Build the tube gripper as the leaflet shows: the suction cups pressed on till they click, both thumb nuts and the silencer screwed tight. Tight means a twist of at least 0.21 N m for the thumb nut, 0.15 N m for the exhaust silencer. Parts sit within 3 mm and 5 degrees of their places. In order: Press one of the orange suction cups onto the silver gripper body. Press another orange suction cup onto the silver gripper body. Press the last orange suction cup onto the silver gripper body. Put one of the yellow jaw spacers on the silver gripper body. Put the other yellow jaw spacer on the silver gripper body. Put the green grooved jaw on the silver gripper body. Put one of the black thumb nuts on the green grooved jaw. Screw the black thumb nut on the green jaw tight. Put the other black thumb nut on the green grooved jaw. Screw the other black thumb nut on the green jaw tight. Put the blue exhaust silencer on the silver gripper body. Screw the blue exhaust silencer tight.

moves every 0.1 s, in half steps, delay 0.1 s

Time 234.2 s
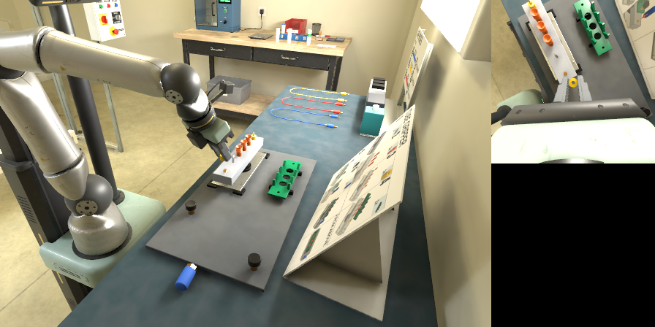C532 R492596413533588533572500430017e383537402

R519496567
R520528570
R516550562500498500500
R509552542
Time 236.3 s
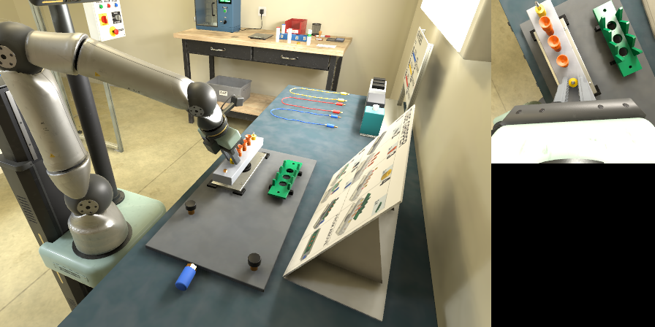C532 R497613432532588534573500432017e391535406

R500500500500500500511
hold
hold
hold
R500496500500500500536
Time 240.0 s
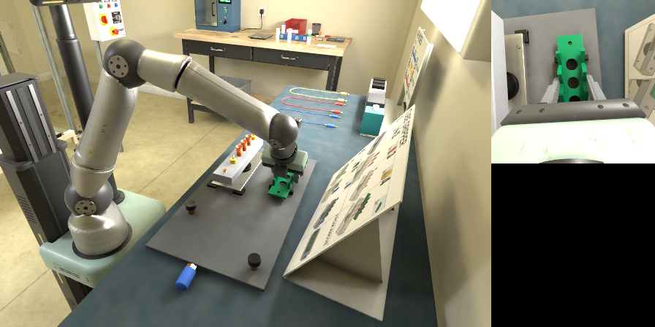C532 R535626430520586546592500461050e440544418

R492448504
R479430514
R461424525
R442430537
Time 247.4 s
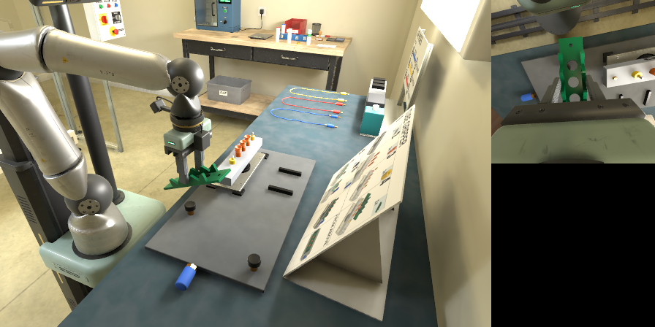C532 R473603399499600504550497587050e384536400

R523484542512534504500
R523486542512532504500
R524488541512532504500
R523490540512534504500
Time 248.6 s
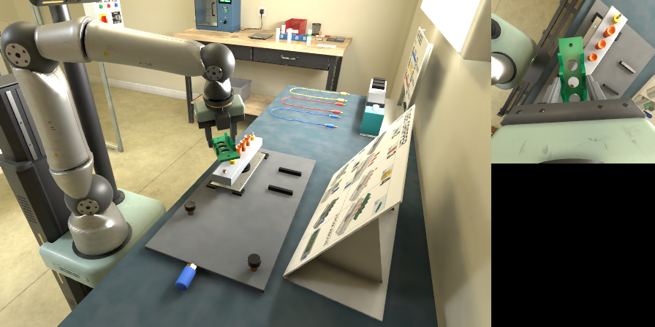C532 R489596427502595531597491524050e398535408

R524498541510532503500
R527498541512532504500
R527500541512534504500
R524502541512534504500
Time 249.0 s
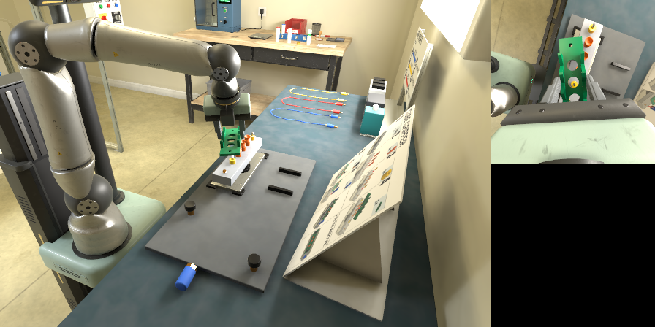C532 R495596436507592538600493497050e401535409

R524504541512534504500
R525506539510532503500
R525510537509528502500
R518516529506520502500
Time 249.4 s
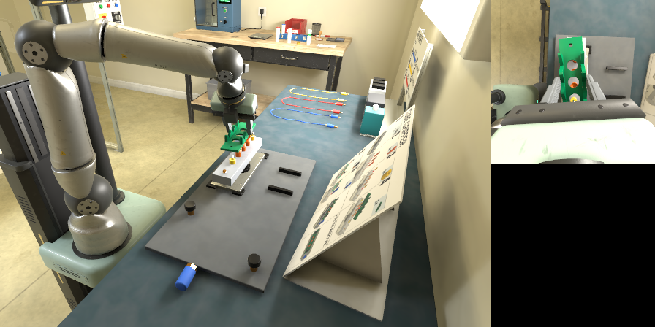C532 R501597445515589542596498471050e403535410

R511522518504510501500
R504514508503504500500
R502504501
R500500500
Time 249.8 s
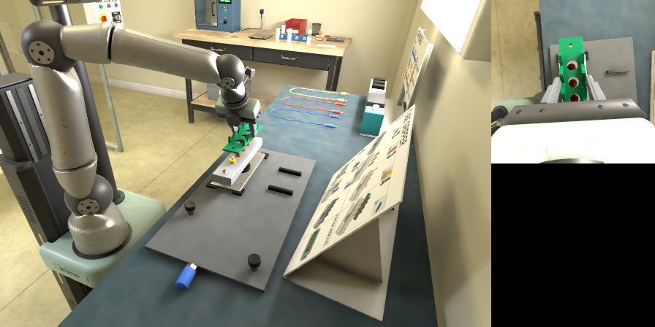C532 R504600450518588544592500461050e405535411

hold
hold
R497502498499498502500
R495506496496496502500
R497506498
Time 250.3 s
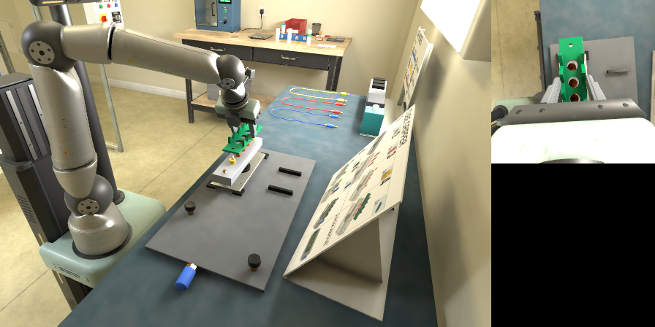C532 R504601450518588543593500462050e405535411

R498502499
hold
hold
R498504499
R498508499503500500500
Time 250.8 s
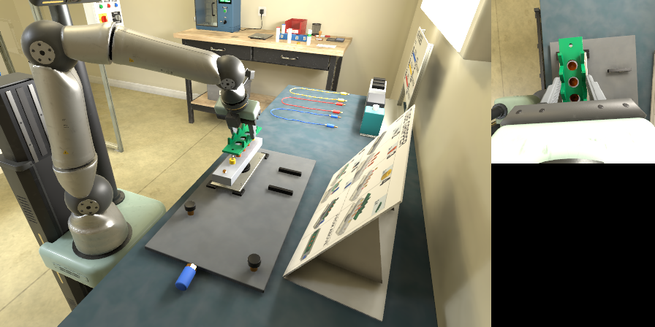C532 R503602449517589543593500463050e405535411

R500510500
R500512500
R500514500
R500514500
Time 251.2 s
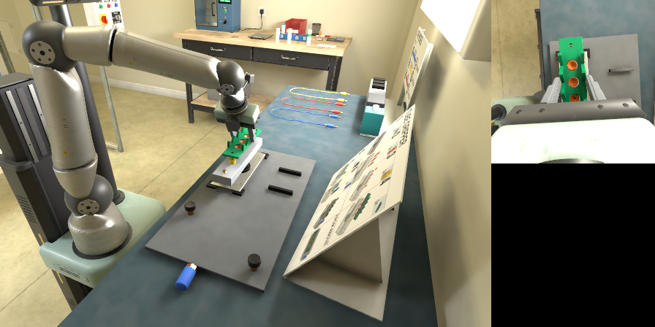C532 R503604449517588544593500463050e405535411

R500516500
R500514500
R500508500
hold
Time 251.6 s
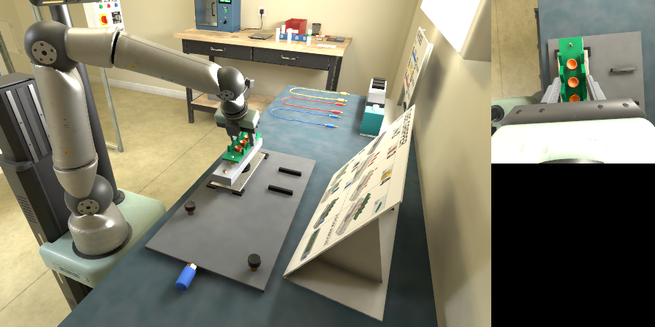C532 R503607449517588544593500463050e406535412

hold
R500502500500500500510
hold
R500500500
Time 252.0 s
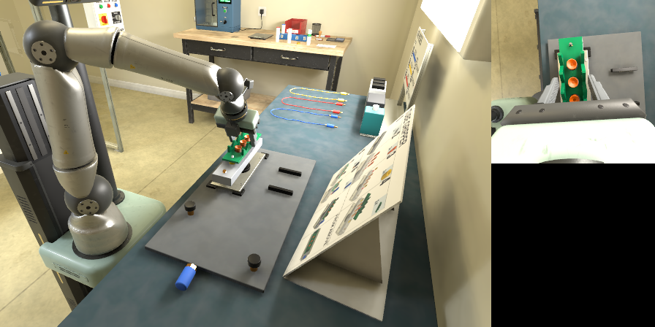C532 R503608449518588544593500463060e406535412

hold
R500496500
R500478500
R498462499
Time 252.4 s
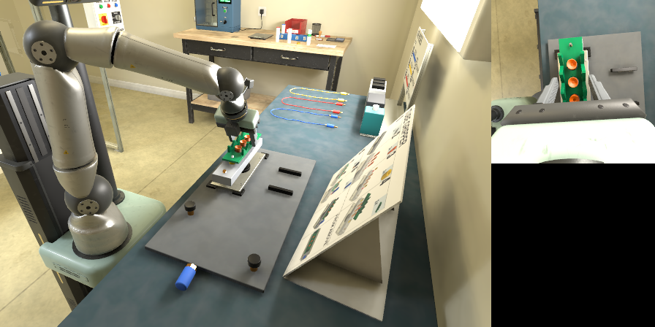C532 R503607449518588544593500463060e406535412

R492462487497496500500
R485472476496488499500
R480484467492478497500
R475492461491472496500
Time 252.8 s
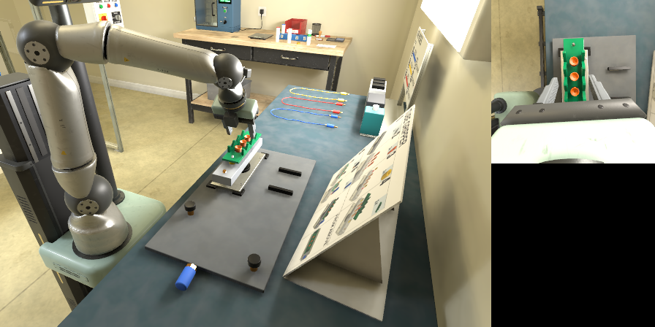C532 R501599446515589543595499469060e403535411

R474498458491468496500
R473500457488466496500
R474502458488466496500
R473504459488466496500e491500488
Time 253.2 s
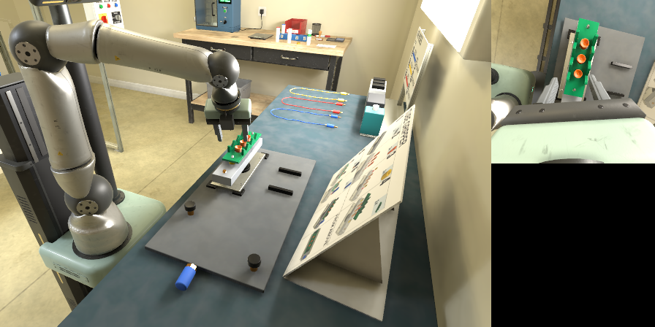C532 R495599436509592538600493494060e400535409

R474506458488466496500
R474506458488466496500
R474506458488468496500
R474508458488468496482
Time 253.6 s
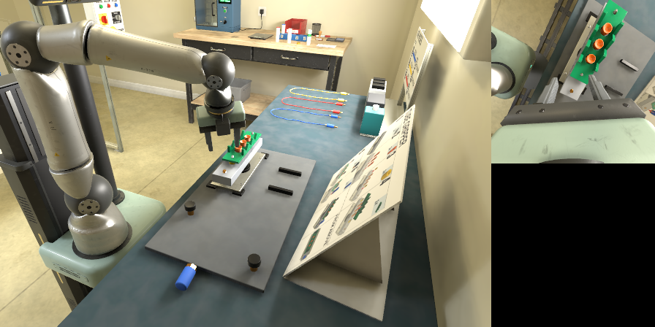C532 R489600427503595531597490521060e398535407

R475508456490466497500
R475510456490466497500
R476510459488466496500
R474510458488466496500
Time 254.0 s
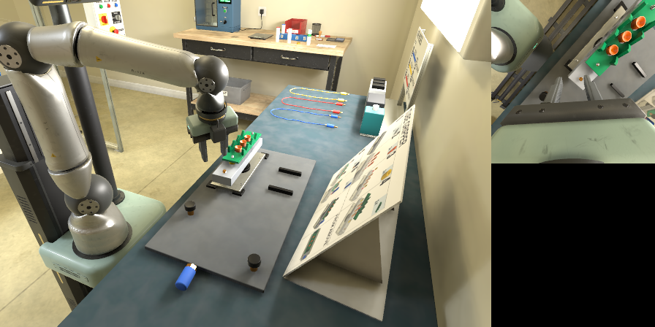C532 R483602417499597524588490546042e395535406

R477512458488468496500
R477512458489468494500
R476514459489466494500
R476516459488466496500
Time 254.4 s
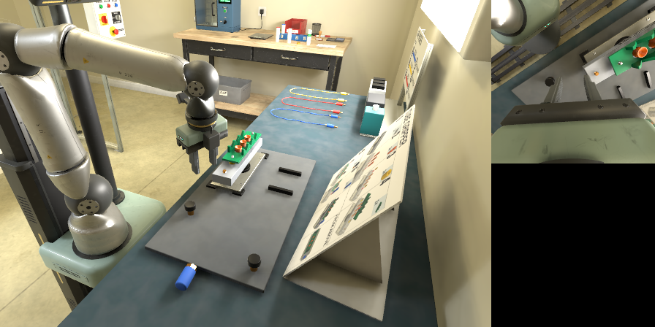C532 R478605408498599515573491568042e390535404

R479518459488466496500e479504482
R480520460488468496500
R481524463488468496500
R483528467488470496500
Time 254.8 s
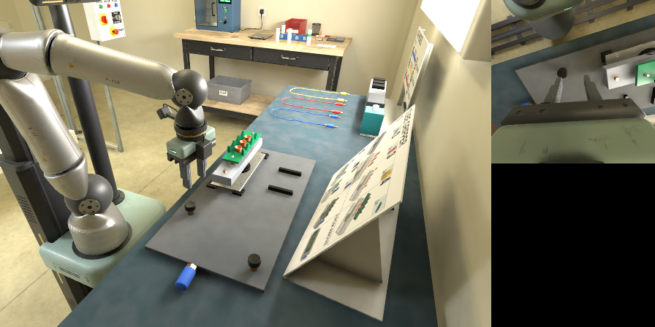C532 R473609399498600505553496585042e385536400

R487534475492478497500
R491536486496486499500
R498522493
R498506499498498499500
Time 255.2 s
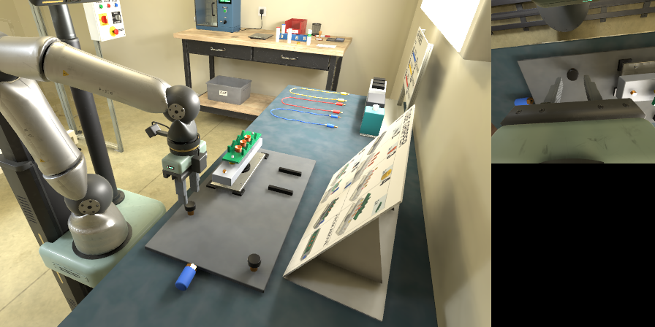C532 R471616394499600500539500592042e383537399

hold
hold
R503514500
R503528500
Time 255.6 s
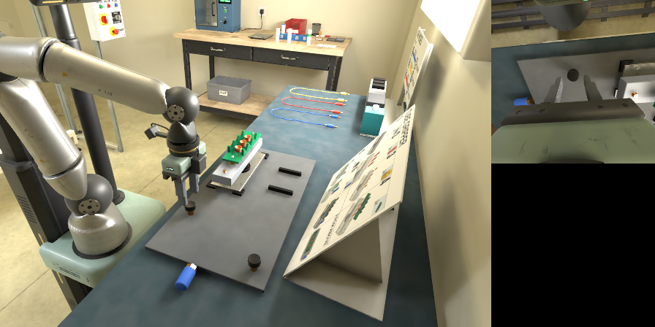C532 R471617394500600500538500592042e382537399

R502532501
R500528500
R500516500
hold
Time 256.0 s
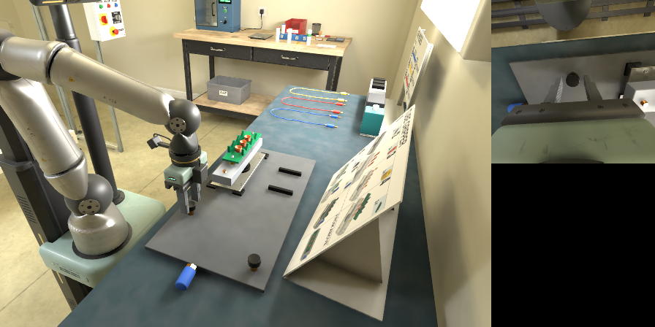C532 R471623394500600500538500592042e385536400

hold
R500500500500500500472
hold
hold
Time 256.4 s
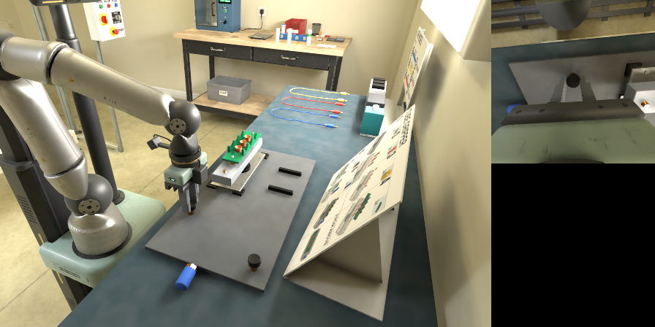C532 R471623394500600500538500592026e385536400

hold
R500496500
R500480500
R502460501500498500500
R509444514500488500500
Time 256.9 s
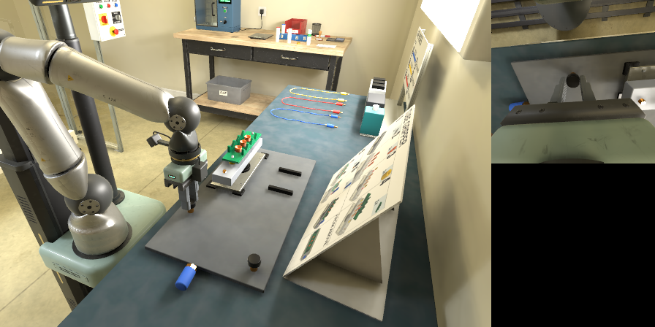C532 R471620394500600500538500592026e384536400

R515436529500476500500
R523440542500468500500
R529448552502464501500
R531458559502464501500
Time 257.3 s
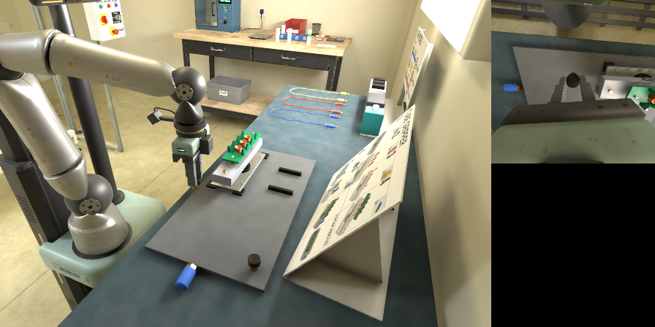C532 R475607401500600500519500598026e384536399

R533464563500464500500
R536470565500464500500
R536474565500464500500
R537478568500464500500
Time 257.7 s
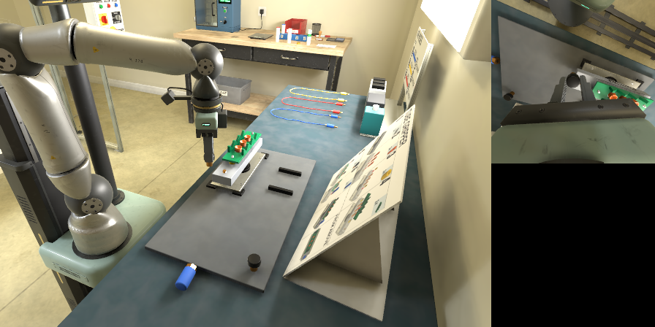C532 R483599415500600500491500600026e392535403

R537480568500464500500
R538484569501464498500
R537486568501464498500
R538490569500464500500
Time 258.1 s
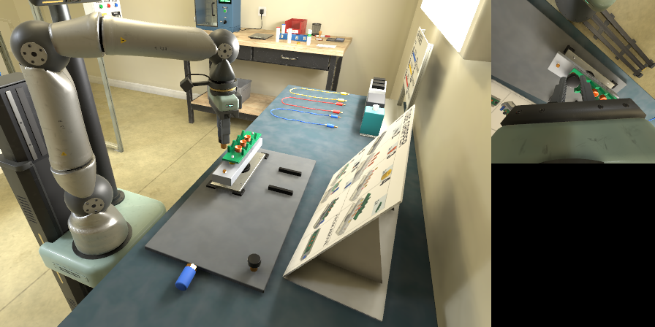C532 R491595431500600500464500593026e402534409

R540492570500464500500
R538496569500464500500
R538498569501464498500
R538502569501464498500
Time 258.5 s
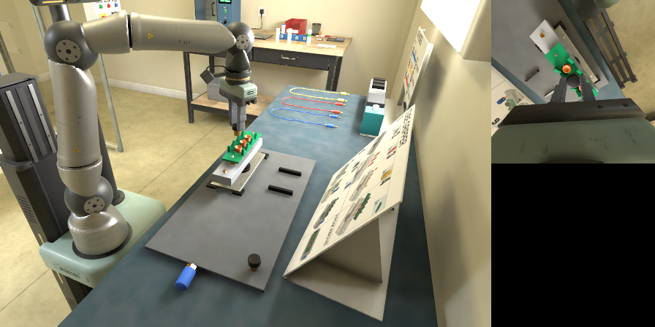C532 R499593446500600500439500579026e412535417

R538506569500464500500e544514548
R537514571500466500500
R533520563500470500500
R524526541501480498500
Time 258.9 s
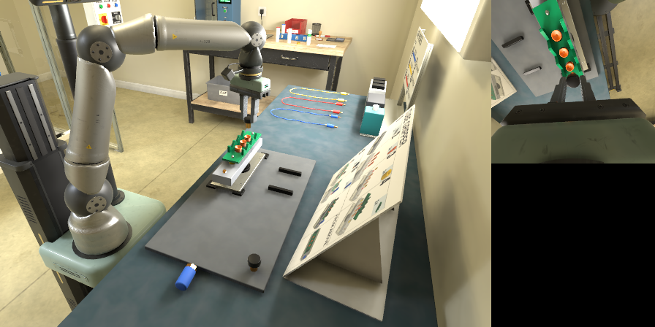C532 R508596462500600499420500560026e423538427

R513530522501490498500
R504520508
hold
R500500500
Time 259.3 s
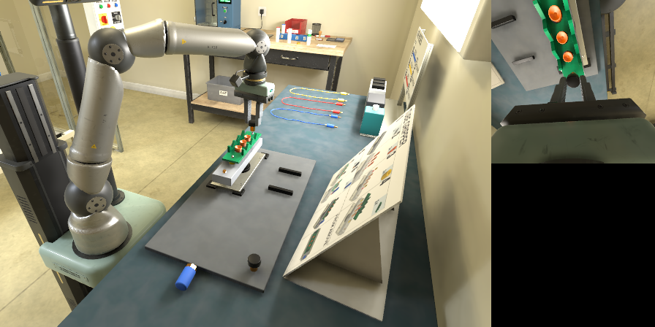C532 R510600466500600500416500554026e427540431

hold
hold
R500504500
R500508500
R500510500
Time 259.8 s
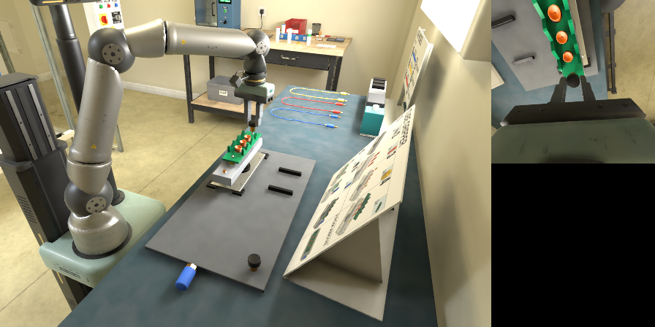C532 R510601466500600500416500554026e427540431

R500510500
R500510500
R500508500
hold
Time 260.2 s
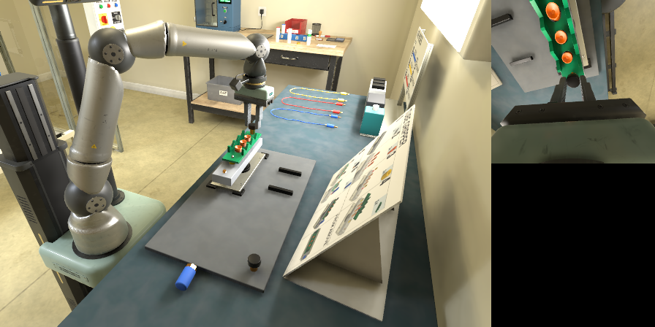C532 R510603467500600500416500554026e427540431

hold
R500504500500544500500
R501504498500586500500
R500504500502600501500
R500504500502602501500
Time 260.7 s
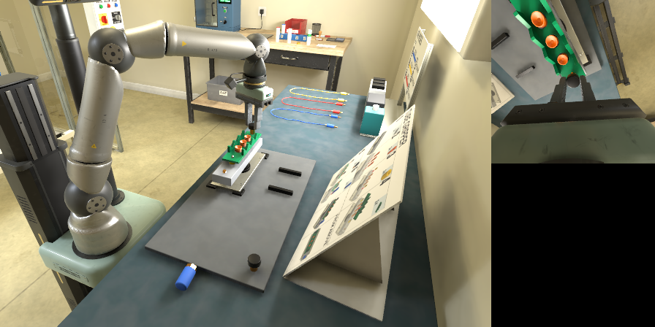C532 R510603467500600500430500572026e427540432

R500504500500602500500
R500504500500602500500e496504515
R500504500502602501500
R500504500502602501500
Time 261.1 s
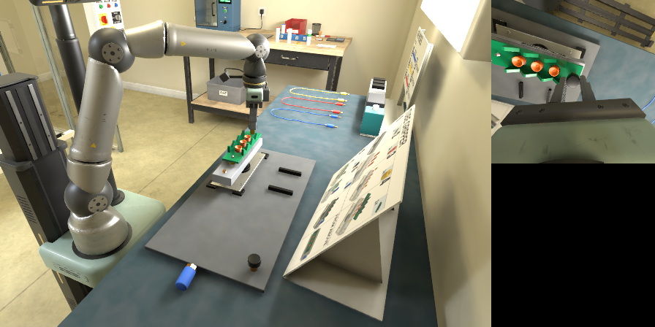C532 R510603466500600500510500599026e426541434

R500504500500602500500
R500504500500602500500
R500504500500604500500
R500504500500602500500e492502517
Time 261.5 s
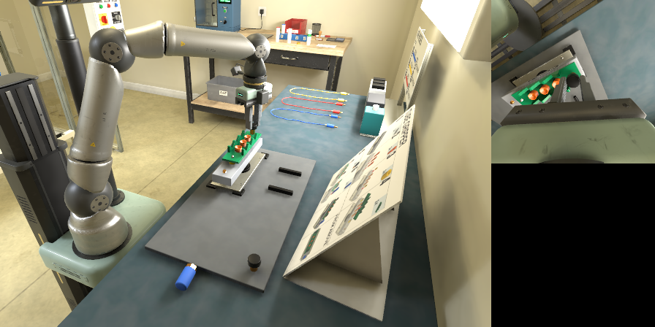C532 R510603466500600500577500563026e425541436

R500502500500602500500
R500502500500602500500
R500502500500602500500
R502502501500602500500
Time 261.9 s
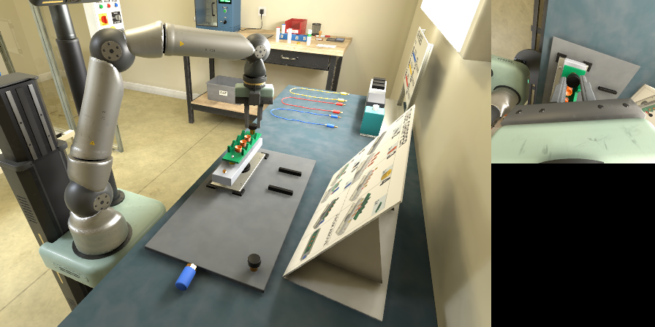C532 R510603466500600500600500490026e424542439

R502502501500602500500
R502502501500596500500
R502502501500560500500
hold
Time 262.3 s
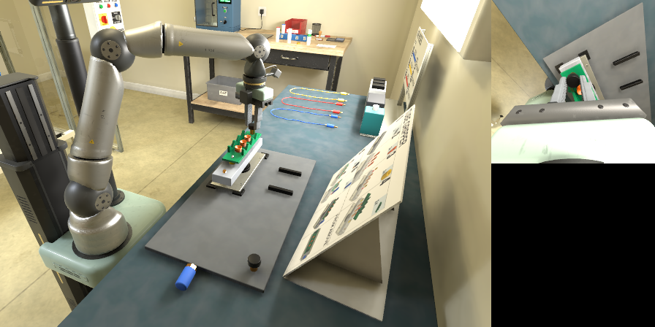C532 R510603466500600500565500424026e423542441

hold
hold
R502502501500500500510
hold
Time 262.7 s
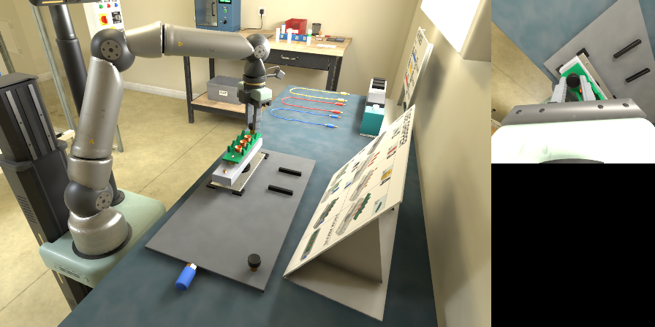C532 R510603466500600500558500419026e423543442

R500502500
hold
R500500500500476500500e498500503
R500500500500434500500
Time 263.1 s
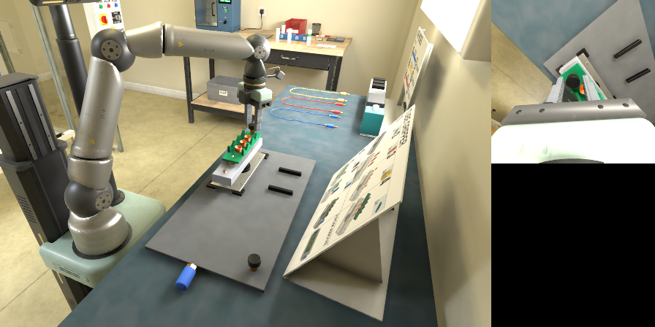C532 R510604466500600500558500419036e423543442

R500500500500404500500
R501498498500396500500
R500500500500396500500
R500500500500396500500
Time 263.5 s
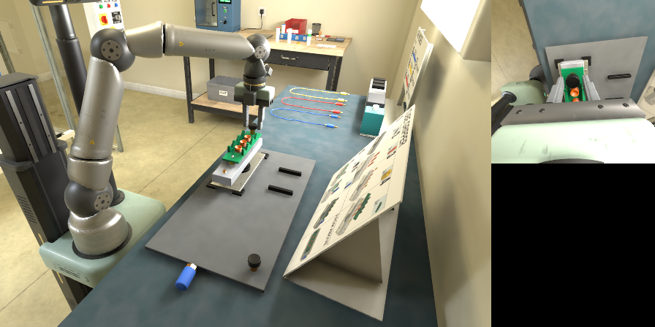C532 R510603466500600500595500470036e424542440

R500498500500394500500
R499500502500394500500
R500500500500396500500
R500500500500396500500e502500494
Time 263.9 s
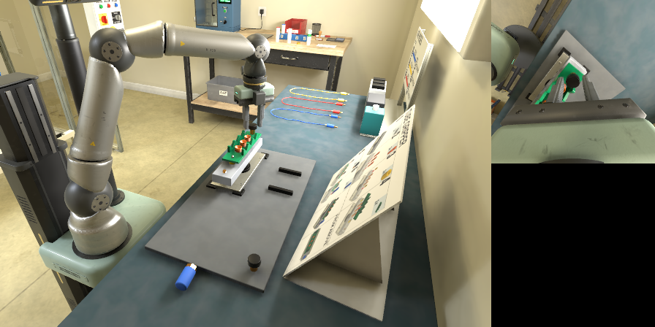C532 R510603466500600500592500540036e425541436

R500500500500396500500
R500500500500396500500
R501500498500396500500
R499500502500396500500
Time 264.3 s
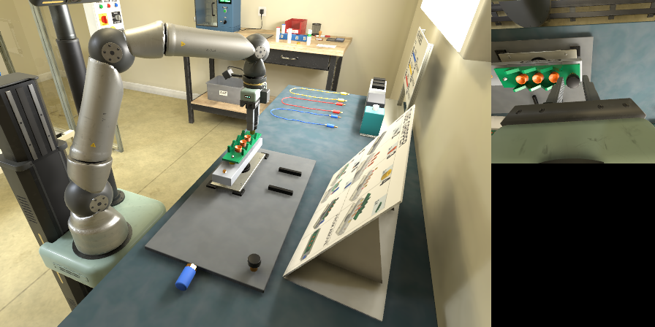C532 R510603466500600500525500597036e426541434

R500500500500394500500
R500500500500394500500
R500500500500396500500
R500500500500396500500e503500500
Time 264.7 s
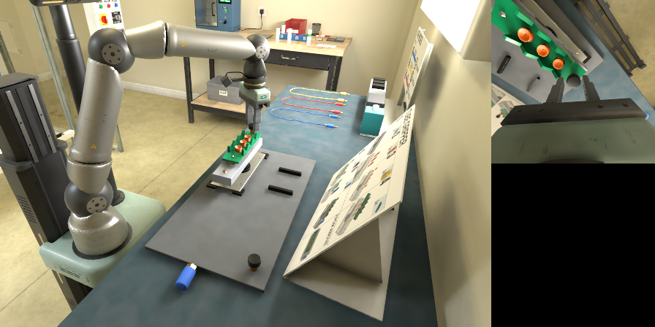C532 R510603466500600500446500584036e427541431

R500500500500396500500
R499500502500396500500
R501500498498396499500
R500500500498394499500
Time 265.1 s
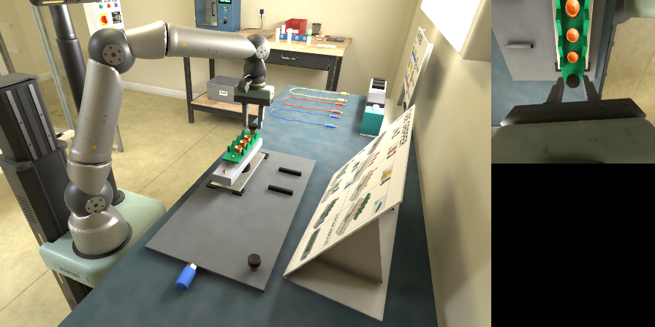C532 R510603466500600501402500520036e427540430

R500500500500394500500
R501498498500396500500
R500498500500396500500
R499500502500396500500
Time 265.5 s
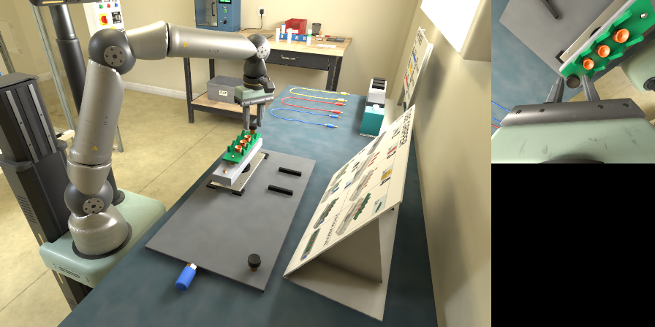C532 R510603466500600500413500451036e428540428

R500500500500396500500
R500500500500396500500e501500498
R500500500500420500500
R500500500500462500500
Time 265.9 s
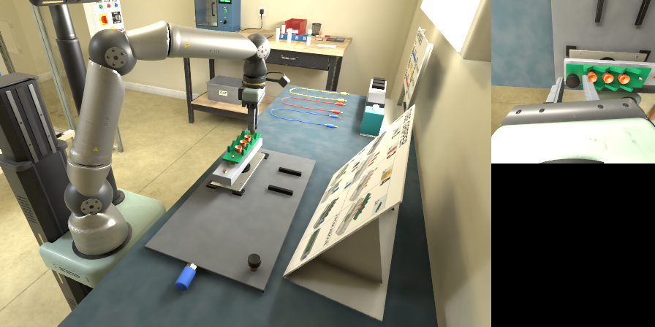C532 R510603466500600500486500401036e429540427

hold
hold
R500500500500502500478
hold
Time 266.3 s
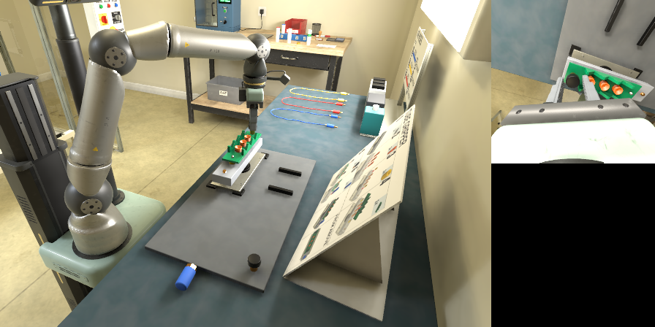C532 R510603466500600500502500400036e429540427

R500500500
hold
R500500500500524500500
R500500500500568500500
